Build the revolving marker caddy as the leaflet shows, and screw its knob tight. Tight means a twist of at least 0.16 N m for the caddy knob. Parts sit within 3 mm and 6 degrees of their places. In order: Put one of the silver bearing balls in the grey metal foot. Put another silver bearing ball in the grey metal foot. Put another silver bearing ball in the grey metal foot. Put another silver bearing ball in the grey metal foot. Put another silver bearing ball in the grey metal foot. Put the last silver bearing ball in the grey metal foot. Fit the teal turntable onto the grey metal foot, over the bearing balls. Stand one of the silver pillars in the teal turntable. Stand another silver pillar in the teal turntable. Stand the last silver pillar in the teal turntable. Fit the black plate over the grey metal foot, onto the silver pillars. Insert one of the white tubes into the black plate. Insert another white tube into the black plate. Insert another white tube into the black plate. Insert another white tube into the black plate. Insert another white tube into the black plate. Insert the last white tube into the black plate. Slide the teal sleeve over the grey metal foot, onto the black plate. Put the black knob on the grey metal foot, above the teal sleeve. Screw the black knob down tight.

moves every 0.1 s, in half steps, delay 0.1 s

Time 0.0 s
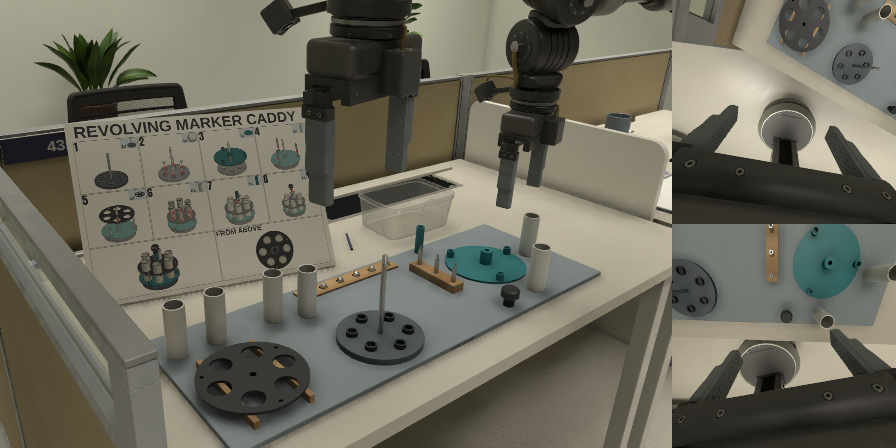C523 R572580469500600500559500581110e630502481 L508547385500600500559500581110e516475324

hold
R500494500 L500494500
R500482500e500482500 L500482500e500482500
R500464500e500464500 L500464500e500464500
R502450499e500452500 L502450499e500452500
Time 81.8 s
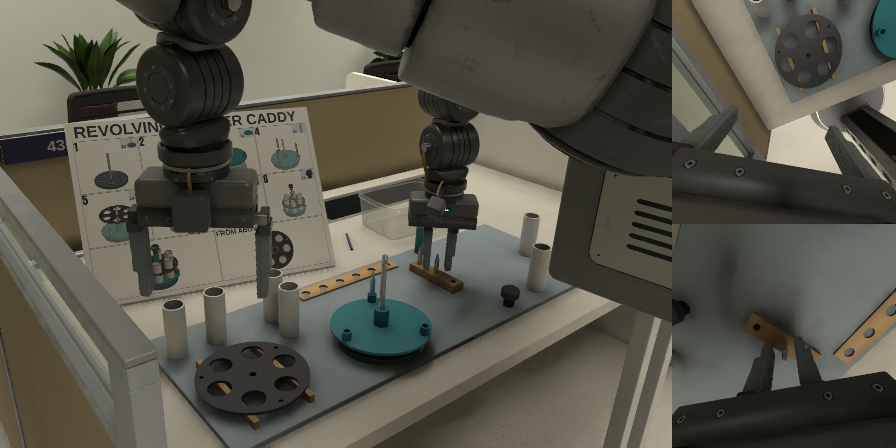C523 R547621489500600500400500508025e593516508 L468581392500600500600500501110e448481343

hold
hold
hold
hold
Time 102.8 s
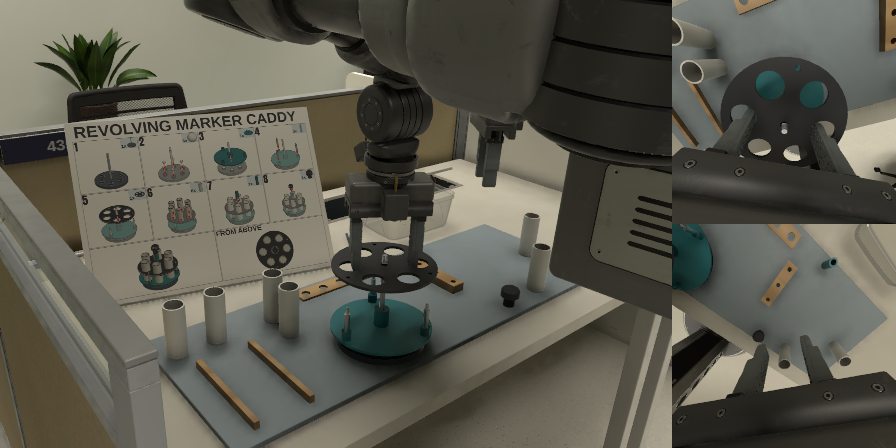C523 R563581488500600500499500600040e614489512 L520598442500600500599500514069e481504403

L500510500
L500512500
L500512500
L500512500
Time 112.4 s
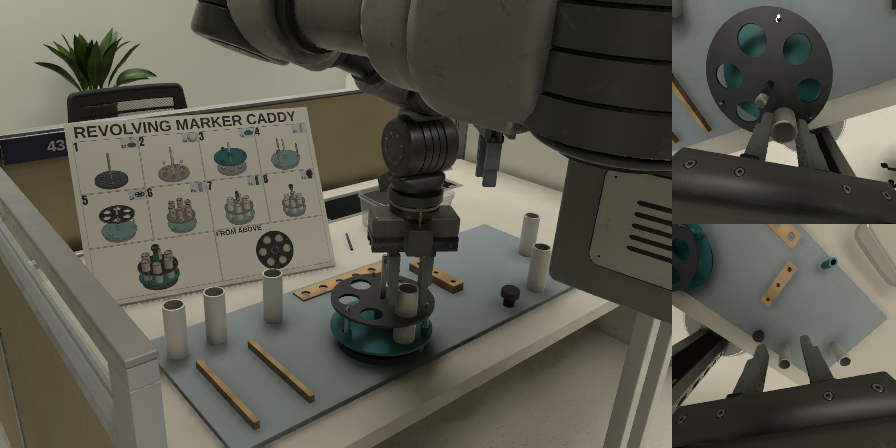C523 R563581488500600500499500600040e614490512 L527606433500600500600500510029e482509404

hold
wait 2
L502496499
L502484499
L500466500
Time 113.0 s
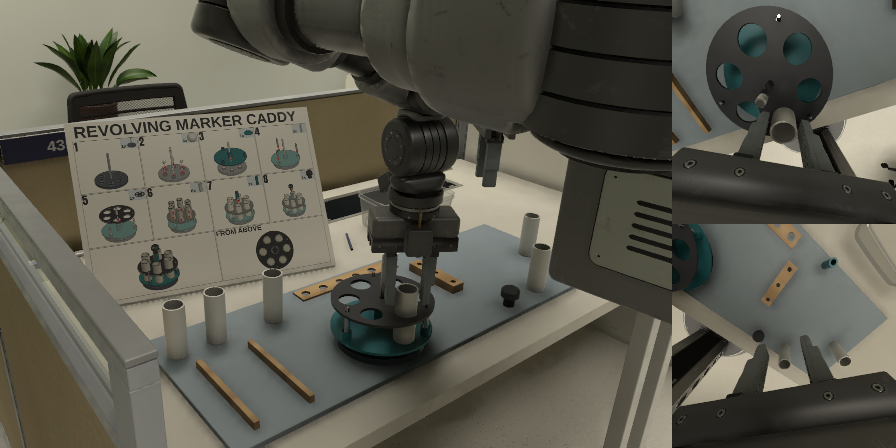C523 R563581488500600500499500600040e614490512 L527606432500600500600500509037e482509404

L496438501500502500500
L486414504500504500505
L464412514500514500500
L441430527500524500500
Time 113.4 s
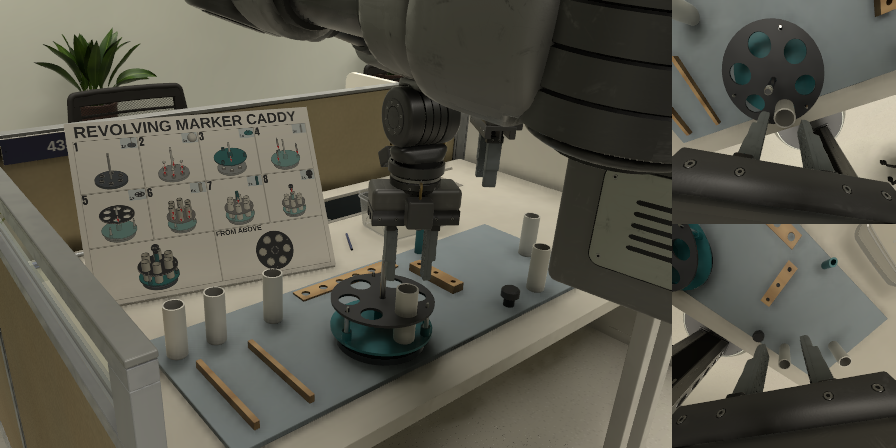C523 R563581488500600499499501600040e614490512 L526594433500600500600500508040e480500402

L420458536500534500500e478454474
L413484538500536500500
L408498539500538500500
L410502538500538500500
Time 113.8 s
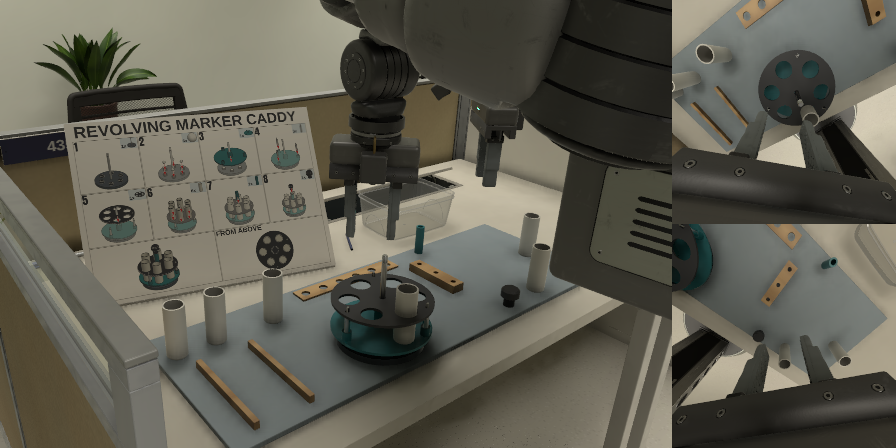C523 R563581488500600500499500600040e614489512 L512584439500600500599500487042e476491397

L411500539500538500505
L414500540501538502503
L411514539501538502500e507502507
L418532535501534502500e512514514
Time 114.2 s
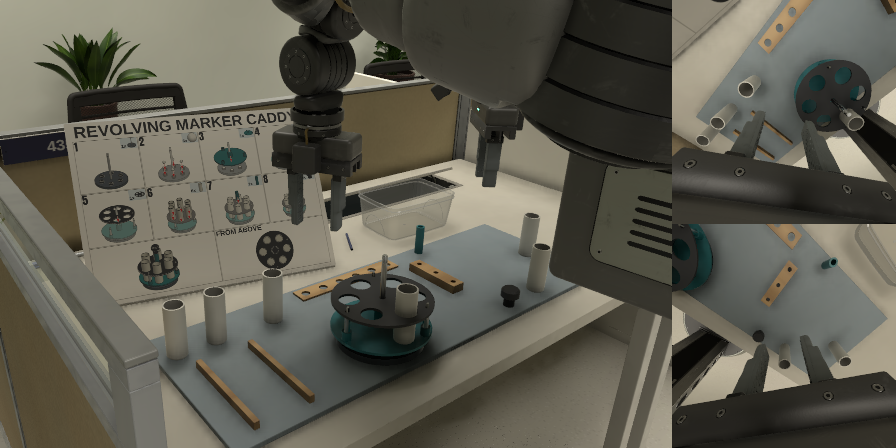C523 R563581488500600500499500600040e614489512 L494584447501600500592499461047e474490395

L437560527501526502500
L461580516501516502500
L483574507501508502500
L497552502
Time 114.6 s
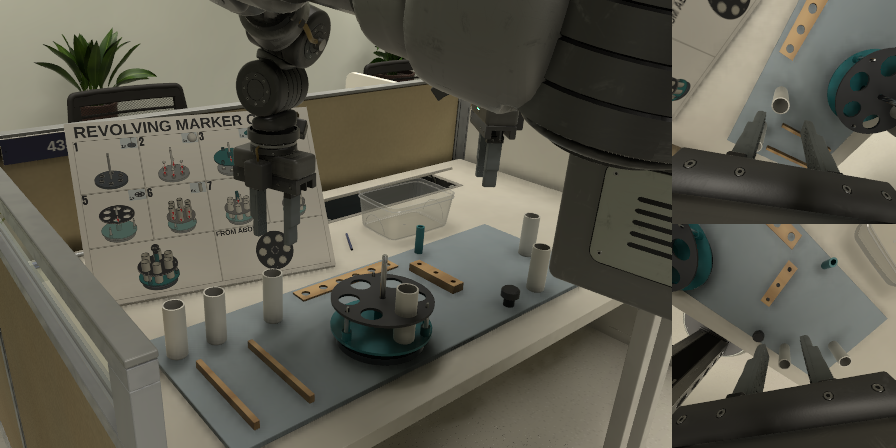C523 R563581488500600500499500600040e614489512 L480595453500600500583500445045e476497398

L503526501500500500504
L502510499500500500500
hold
L502500499500500500497
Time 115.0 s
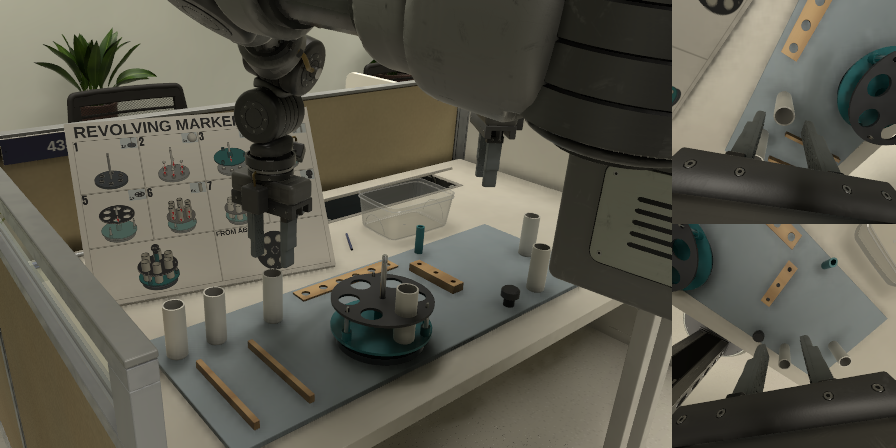C523 R563581488500600500499500600040e614489512 L480602453500600500582500443049e476502399

L500500500
hold
hold
hold
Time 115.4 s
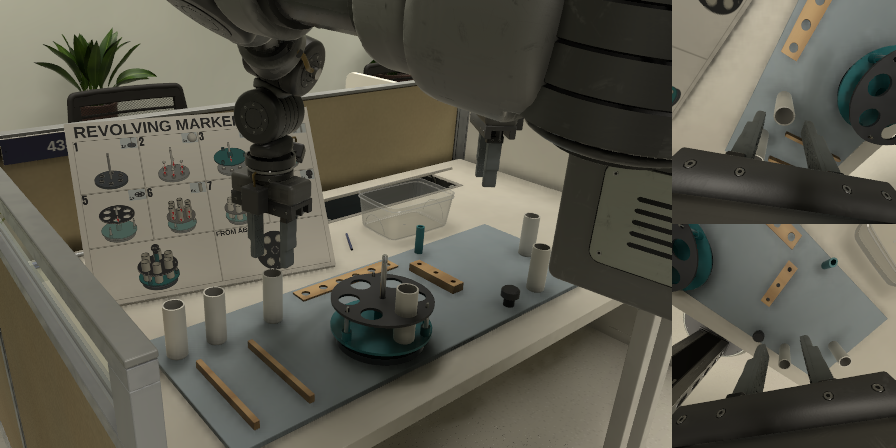C523 R563581488500600500499501600040e614489512 L480602453500600500582500443046e476503399

L502512499
L499524498
L499534498
L498536501
L502536499
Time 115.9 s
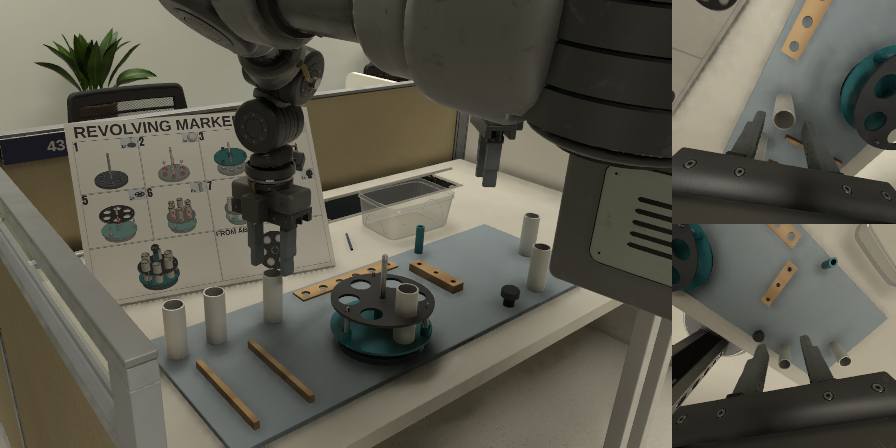C523 R563581488500600500499500600040e614489512 L479606453500600500582500443046e477506399

L500528500
L500516500
hold
hold
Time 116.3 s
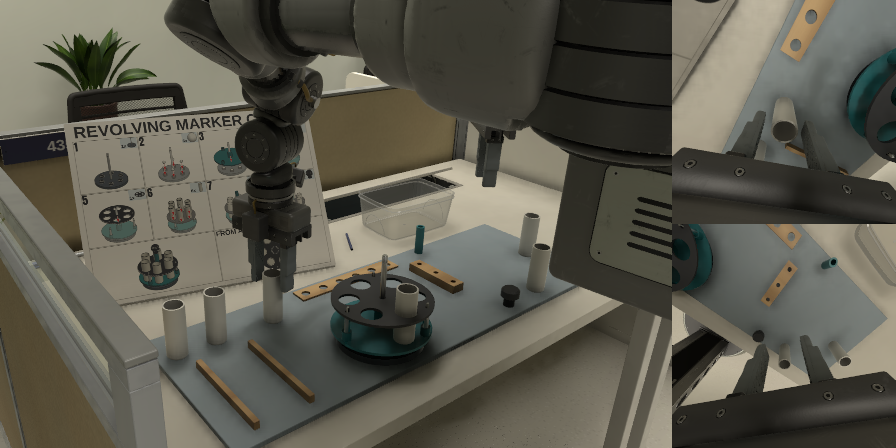C523 R563581488500600500499500600040e614489512 L480612453500600500582500443046e478510400

L500498500501500502478
hold
hold
hold
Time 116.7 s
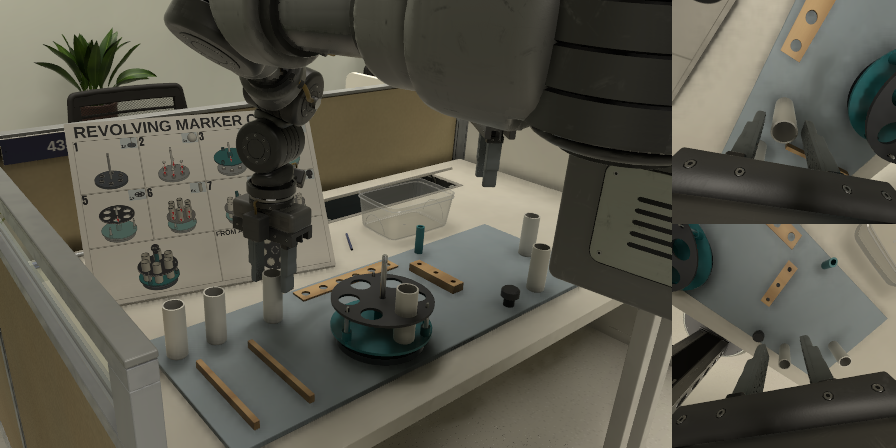C523 R563581488500600500499500600040e614489512 L479612453499600500582500443045e477510400

hold
hold
L502498499
L502482499500500500492
L503462498
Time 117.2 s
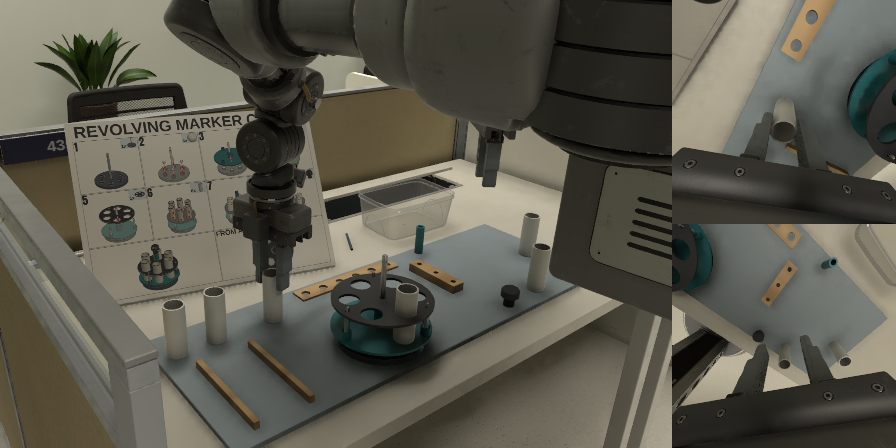C523 R563581488500600500499500600040e614489512 L480612453499600500582500443029e477510400

L512430492e488440489
L524408482
L533392478
L543398471499500498500
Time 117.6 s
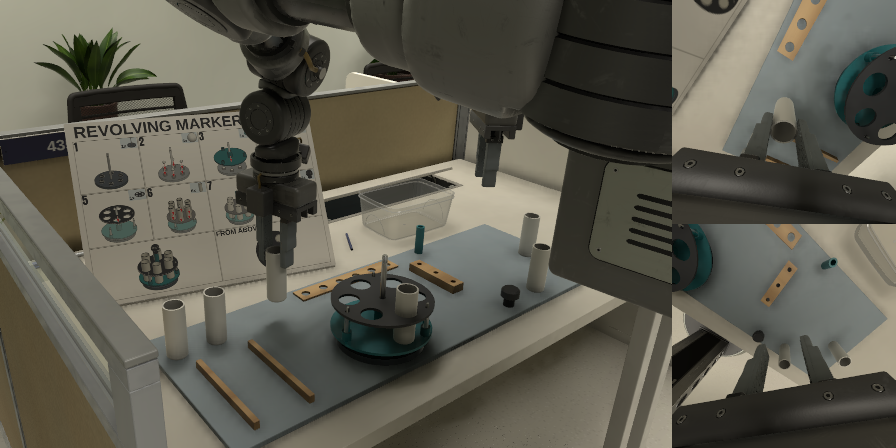C523 R563581489500600499499501600040e614489512 L482599452499600501582501443029e475499398

L558414462
L576438452e497446481
L591470442
L596502439
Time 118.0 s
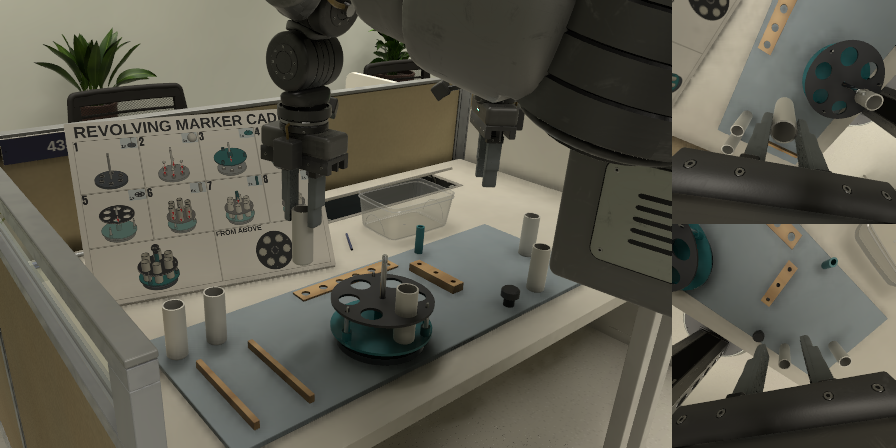C523 R563581488500600499499501600040e614489512 L493582445499600501582501443029e472486393

L590534443
L575556451
L553556465
L533544478
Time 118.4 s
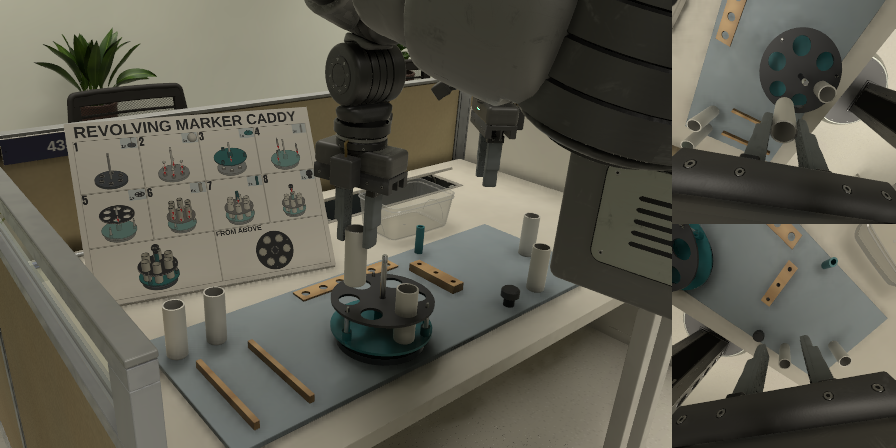C523 R563581488500600500499500600040e614489512 L511587433499600500582501443029e473489394

L515522490e504510507
L507508496
hold
hold
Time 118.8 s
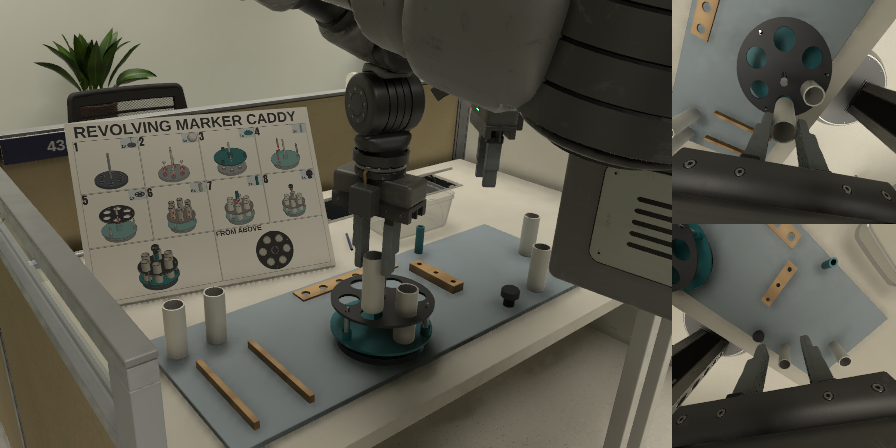C523 R563581488500600500499501600040e614489512 L516593430500600500582500443029e475493396

L498506501
L501512502
L503516501
L502520499
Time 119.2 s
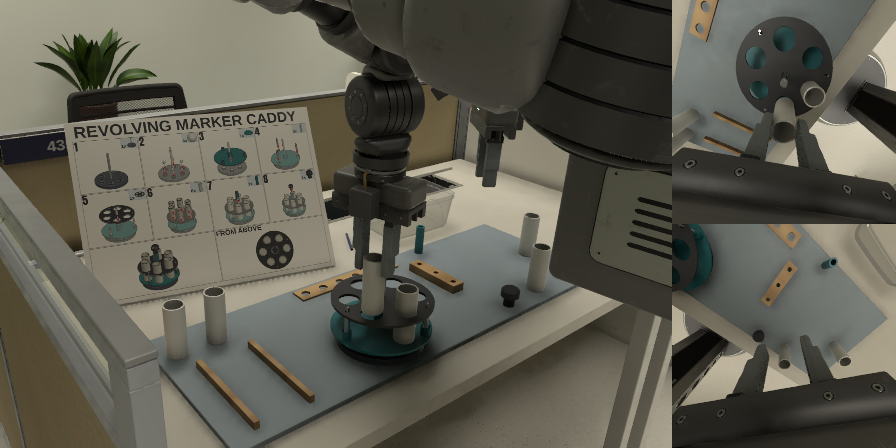C523 R563581488500600500499500600040e614489512 L516594431500600500582500443029e475494397

L499532498
L499544498
L500542500
L500532500
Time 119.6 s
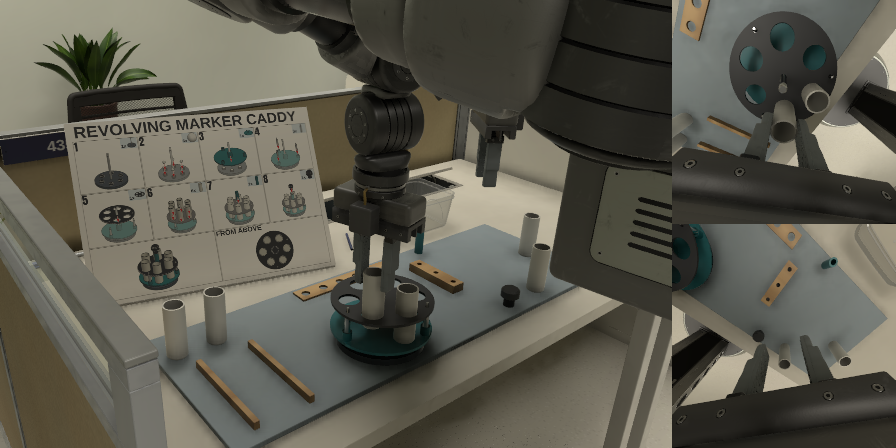C523 R563581488500600500499500600040e614489512 L516601430500600500582500443029e475501398

L500520500
L502516499
hold
L500504500500500500515
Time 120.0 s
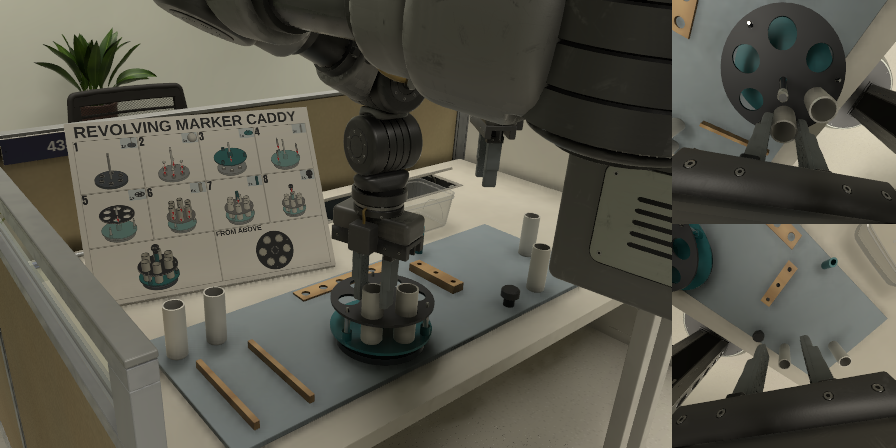C523 R563581488500600500499500600040e614489512 L516605431500600500582500443029e475504398

L500500500500500500508
hold
hold
L500498500
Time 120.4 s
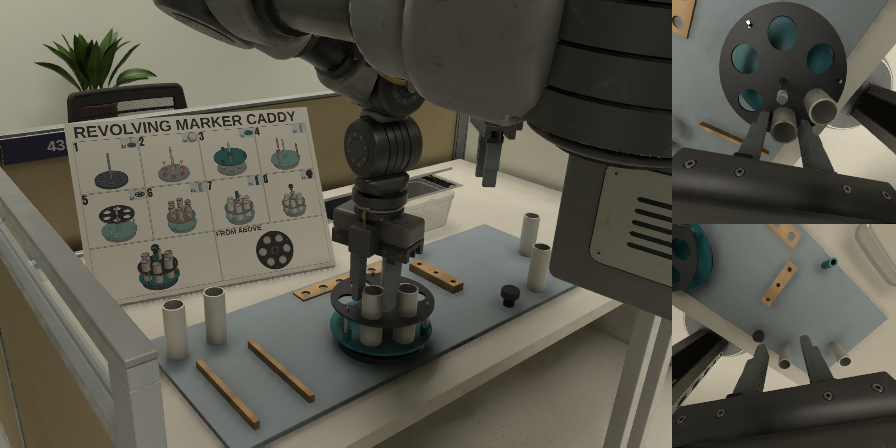C523 R563581488500600500499500600040e614489512 L516606431500600500582500443037e475504398

L500484500
L499466498
L496436501
L487416502500500500504e495430484
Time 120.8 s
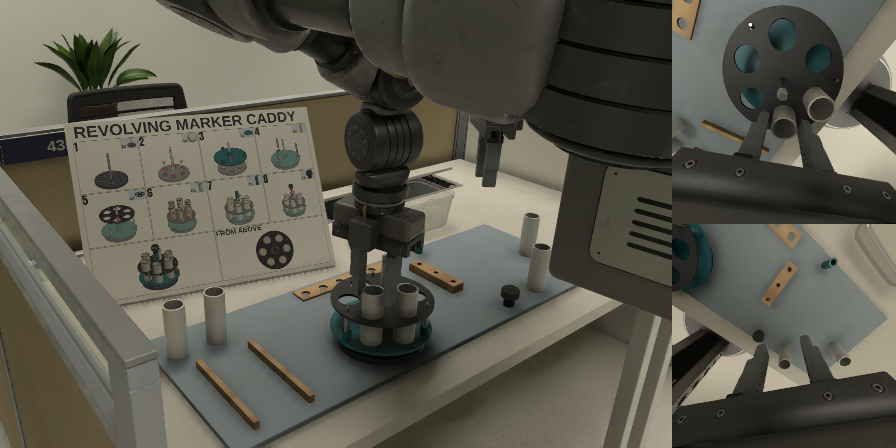C523 R563581488500600499499501600040e614489512 L516603431500600500582500443037e475502398

L463414505
L436428508500500500503
L410458512
L396482513
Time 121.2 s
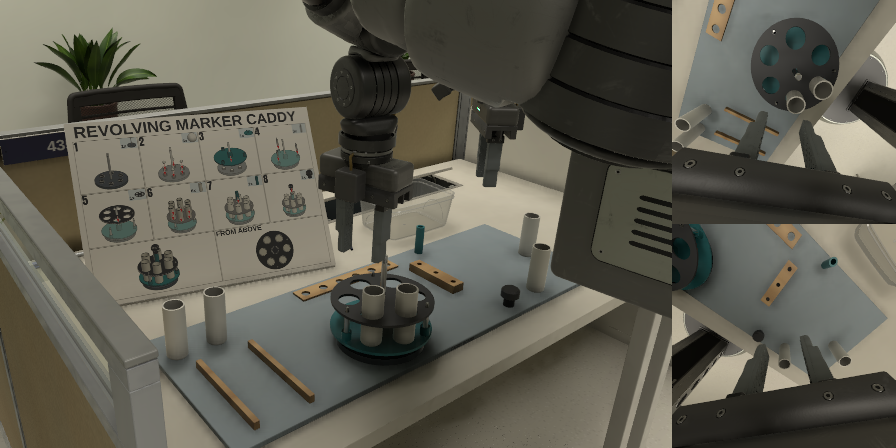C523 R563581488500600499499501600040e614489512 L509586432499600500582501443041e472489392

L390498515
L391500517500500500504e475498469
L391500517e482496476
L391500517500500500505
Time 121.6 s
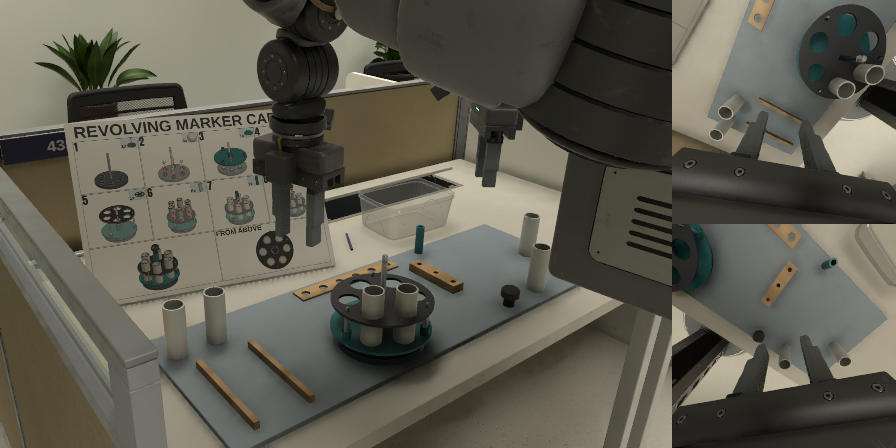C523 R563581488500600500499500600040e614489512 L485584435500600500582500443042e464487383

L396516513
L405536512
L430562510
L459580508
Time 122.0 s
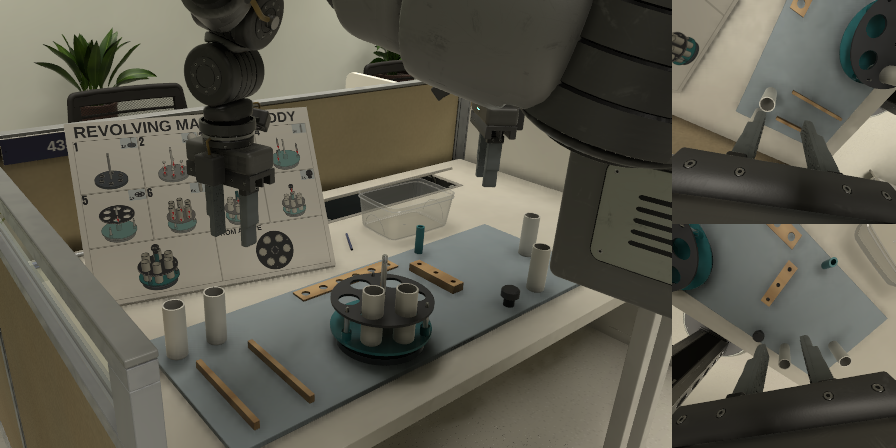C523 R563581488500600500499500600040e614489512 L466587437501600500582499443045e463490382

L484572501
L496550501
L502524499
L503510501
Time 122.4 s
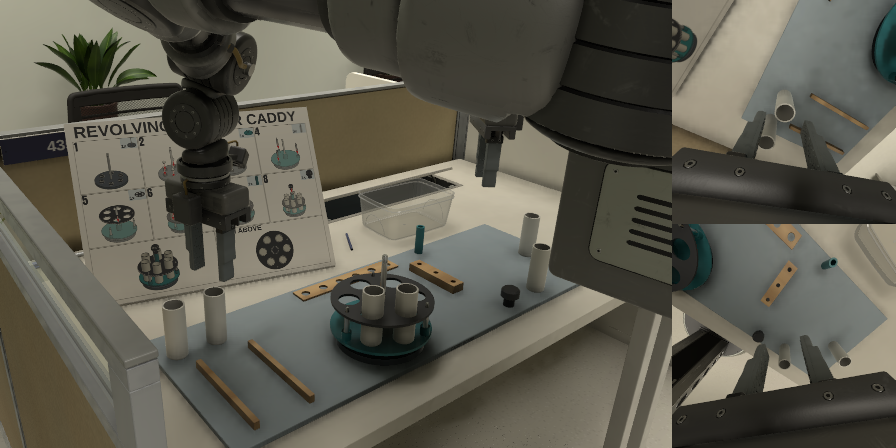C523 R563581488500600500499500600040e614489512 L460601438501600500582499443045e463501384

hold
hold
L500512500
L500524500
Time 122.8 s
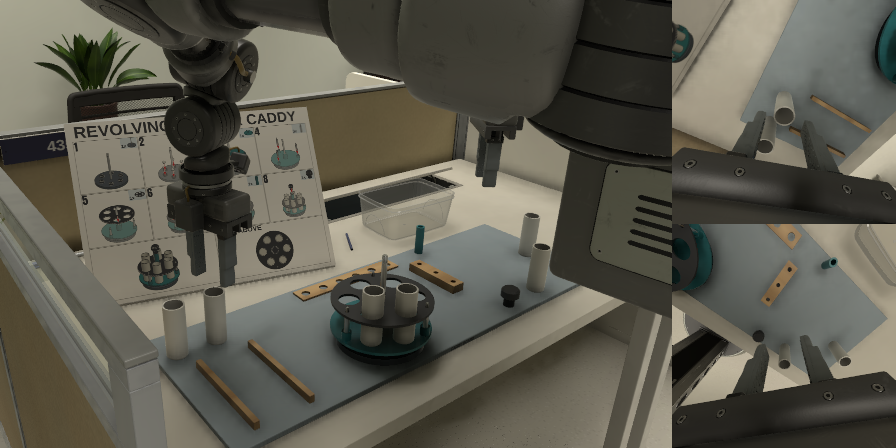C523 R563581488500600500499500600040e614489512 L461602438500600500582500443045e463502385

L502536499e503520508
L502538499
L503534501
L500528500
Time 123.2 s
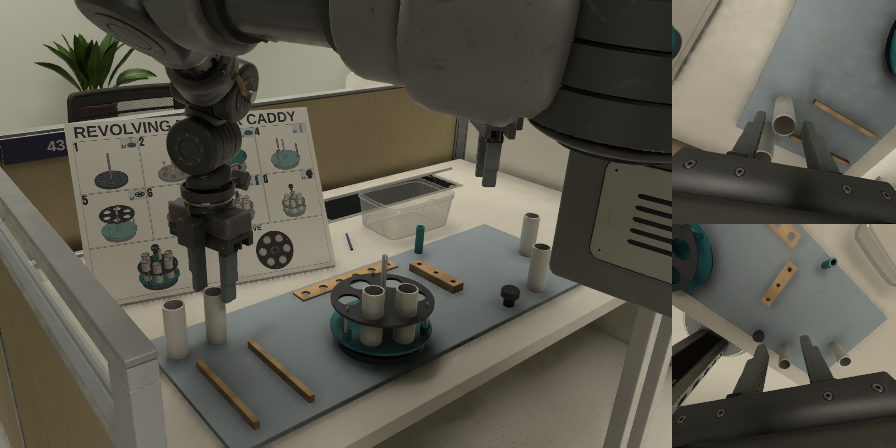C523 R563581488500600500499500600040e614489512 L461609438500600500582500443045e464505386

L500514500
hold
L500500500
L500500500501500502479
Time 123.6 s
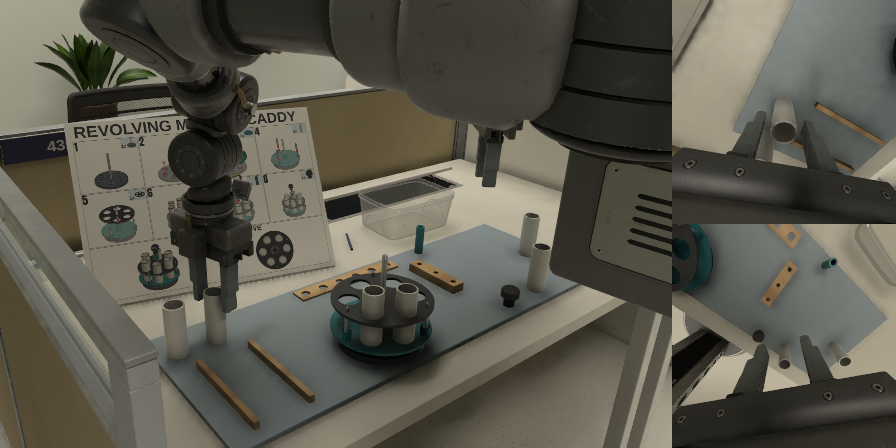C523 R563581488500600500499500600040e614489512 L461612438500600500582500443045e464508387

hold
hold
hold
L500496500
L502482499500500500493
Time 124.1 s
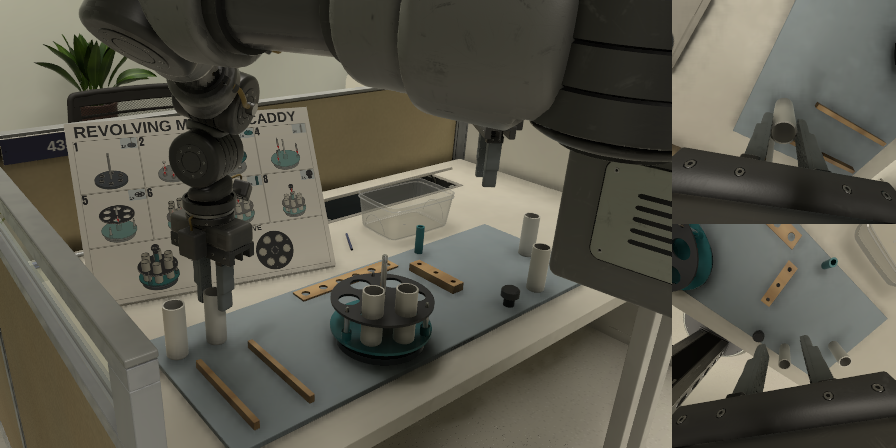C523 R563581488500600500499500600040e614489512 L461612438500600500582501443029e464508386

L506464501500500500504
L523436506
L545418511
L568414515
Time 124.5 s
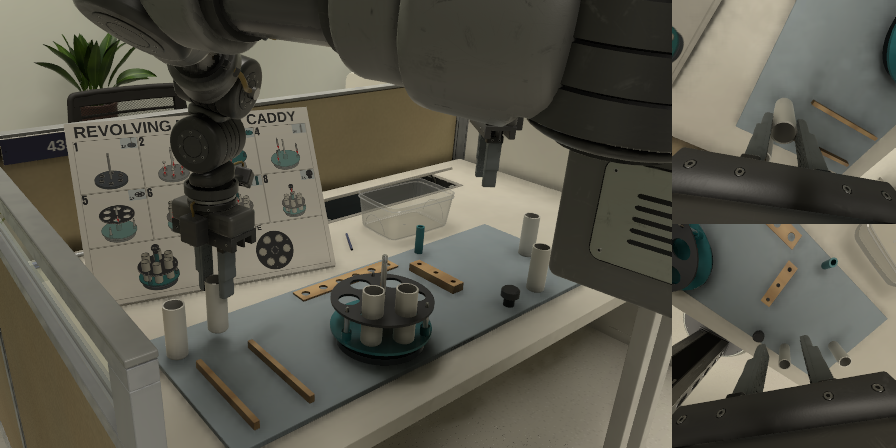C523 R563581488500600500499500600040e614489512 L463605439500600501582501443028e463503386

L581426518
L596446523
L605472524
L610488526
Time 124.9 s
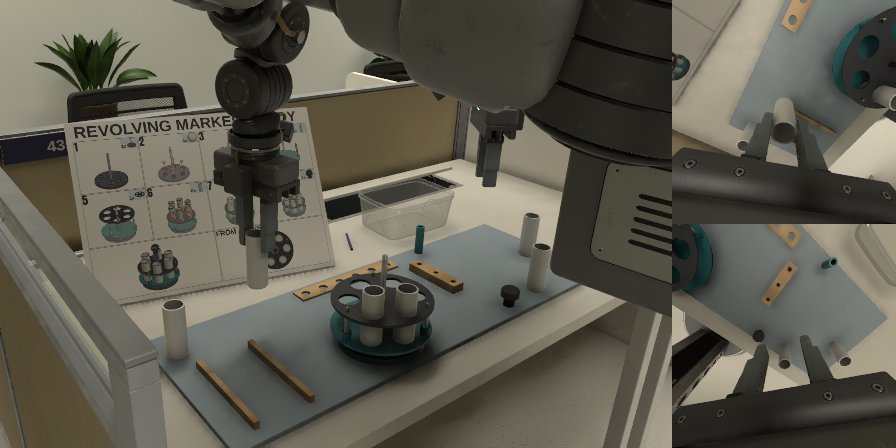C523 R563581488500600500499500600040e614489512 L478590443499600501582501443028e467494388

L611498527
L609506527e555506550
L604512523e556512549
L579516518e543514536
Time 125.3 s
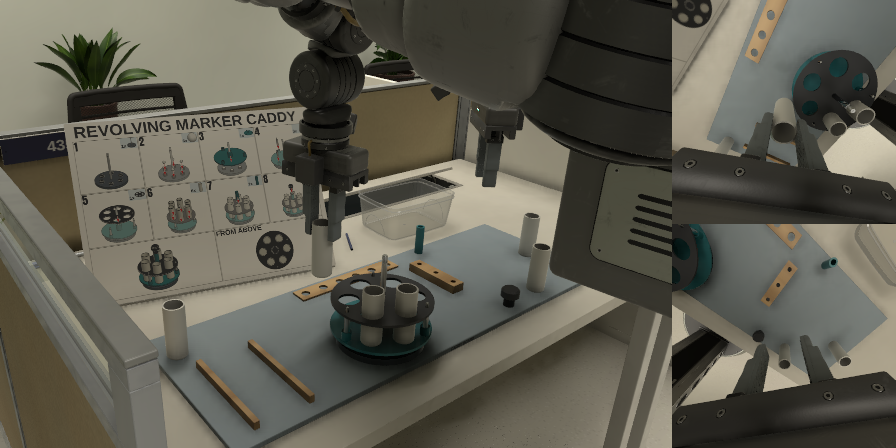C523 R563581488500600500499500600040e614489512 L501589448499600500582501443028e477494398

L548518511e527516523
L522514505e516514513
Le505504504
hold
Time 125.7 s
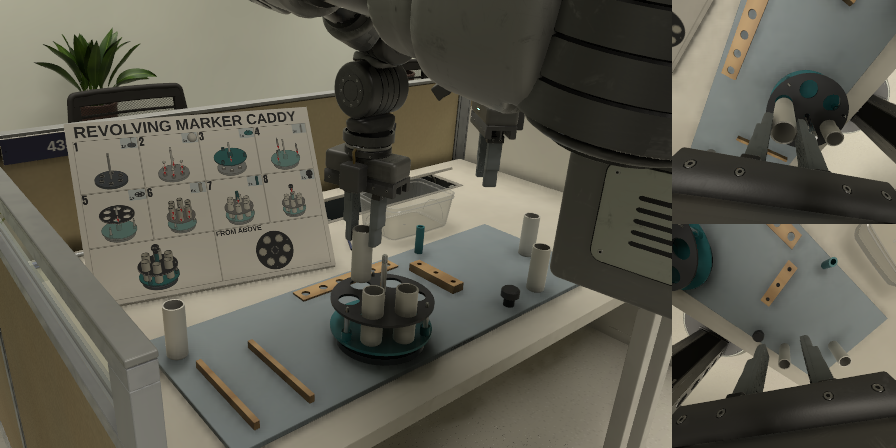C523 R563581488500600500499500600040e614489512 L513592451499600500582501443028e484497404

hold
L498504501
L497512502
L497518499
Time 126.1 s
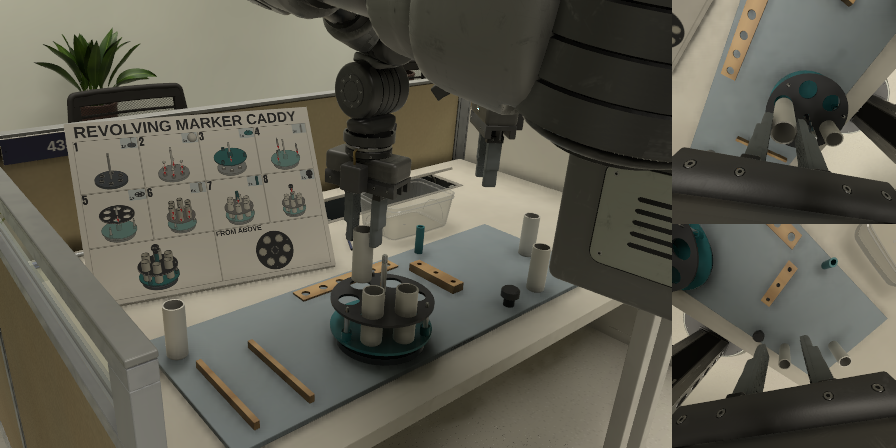C523 R563581488500600500499500600040e614489512 L513593451499600500582501443028e483497404

L499522498
L499532498
L500542500
L500540500
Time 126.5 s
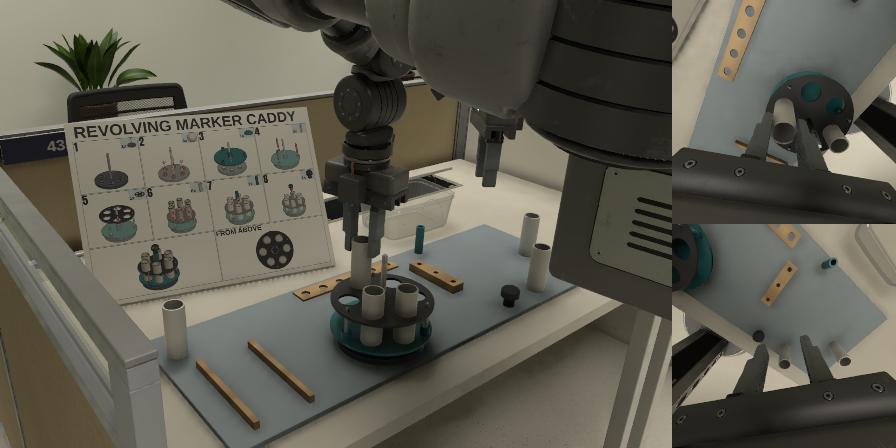C523 R563581488500600500499500600040e614489512 L512597451500600500582500443028e484501405

L500534500
L500522500
L502516499
L500506500
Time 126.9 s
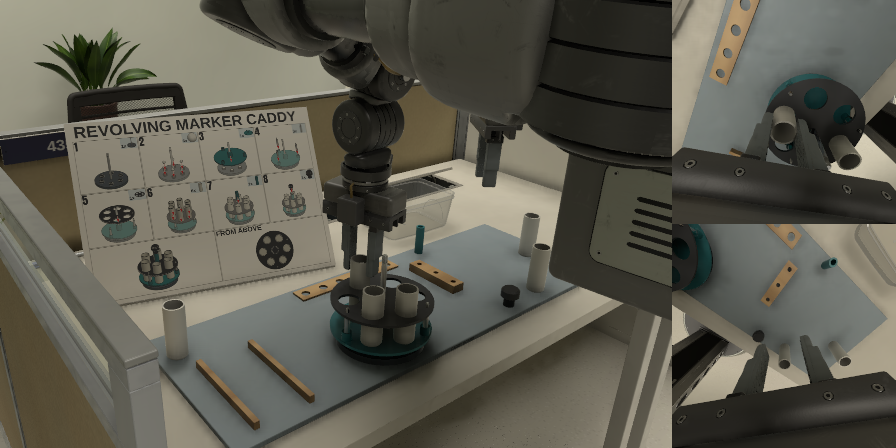C523 R563581488500600500499500600040e614489512 L512605451500600500582500443028e484507405

L500504500500500500514
L500500500500500500509
hold
hold
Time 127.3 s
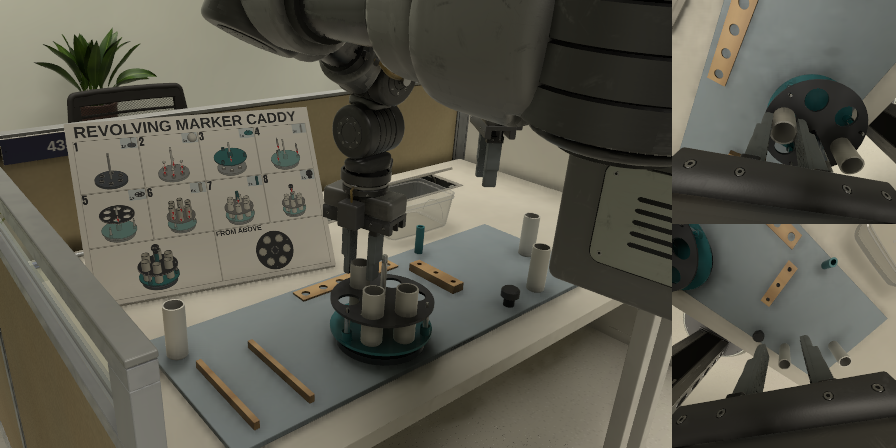C523 R563581488500600500499500600040e614489512 L512606451499600500582501443029e484507405

L500498500
L500484500
L498468497
L485456481500496500500e479460483
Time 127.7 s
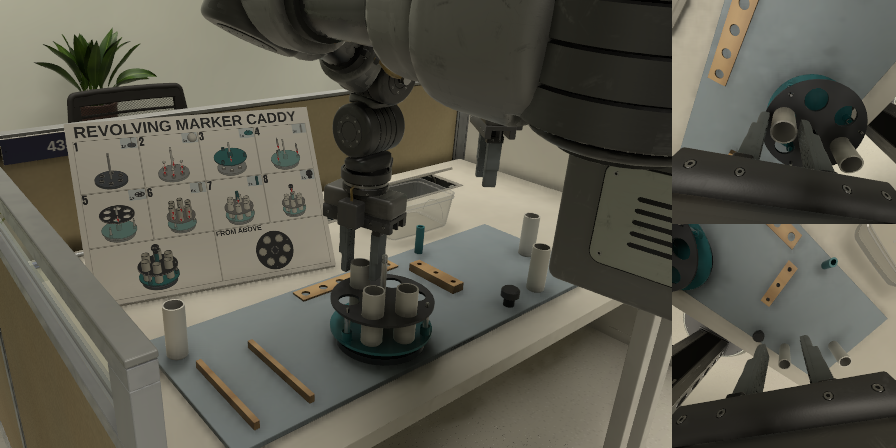C523 R563581488500600499499501600040e614489512 L512605451500600500582501443037e484506405

L470456462500494500505
L450472439499490498500
L437488422499486498503
L427500414500486500500
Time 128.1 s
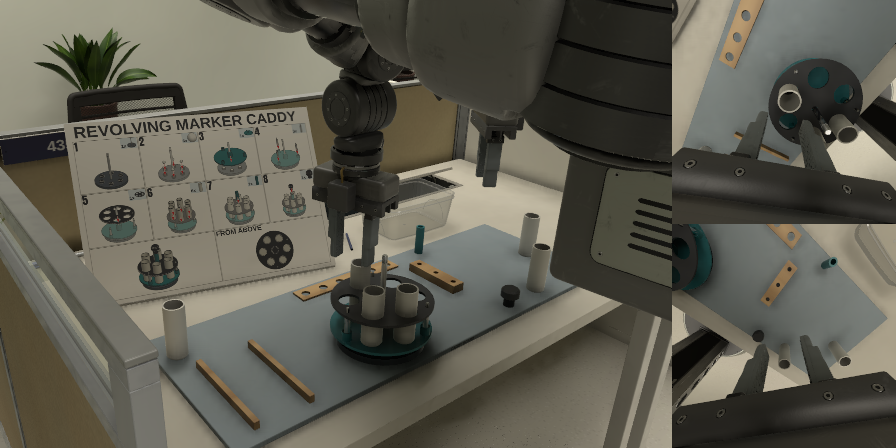C523 R563581488500600499499501600040e614490512 L507597444500600500585501447042e477499399

L422500417500486500500
L414500432499484498500e437492422
L405500447499484498503e446492425
L397500467498484501500e459494438
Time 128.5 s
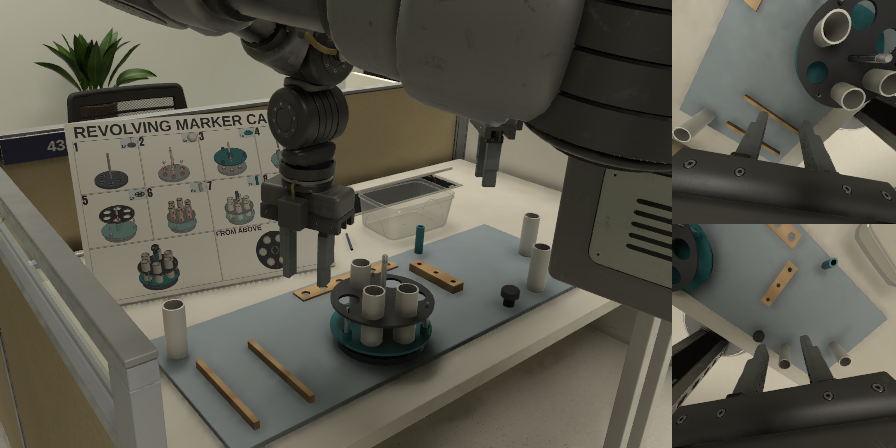C523 R563581488500600500499500600040e614489512 L488596427500600501591500457040e459498379

L390502486498484501504e472498454
L387498507500484500500
L391502519500486500500
L396508523500486500500
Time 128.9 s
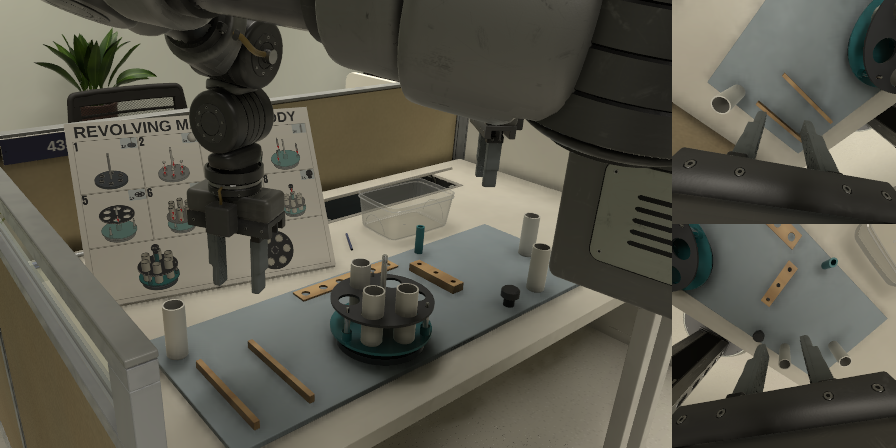C523 R563581488500600500499500600040e614489512 L469597424500600500594500466044e455498373

L404516522501488502500
L433524515501492502505
L465526509499496503500
L489520502498498501497
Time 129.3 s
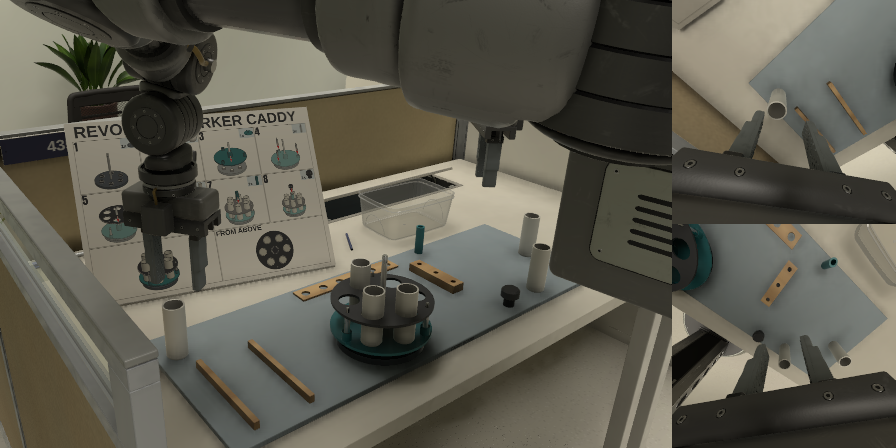C523 R563581488500600500499500600040e614489512 L450599429501600500597500474049e456502374

L499508503
L501500502
hold
hold
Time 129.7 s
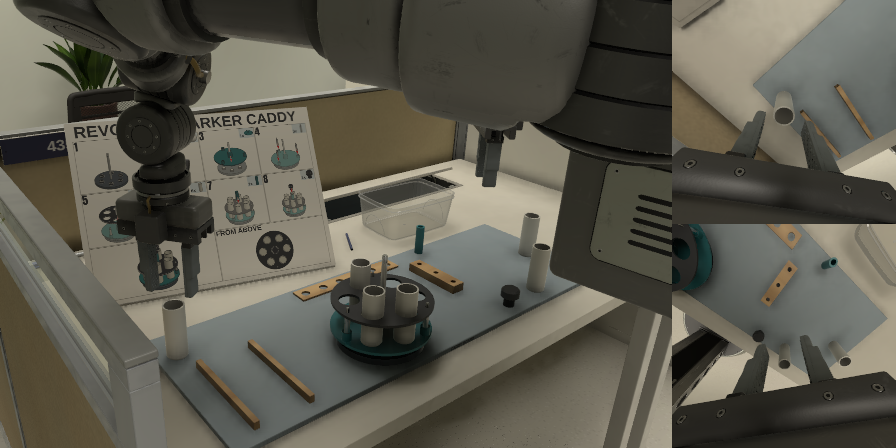C523 R563581488500600500499500600040e614489512 L449602429500600499597500475046e456504375

hold
L500512500
L502524499
L502536499
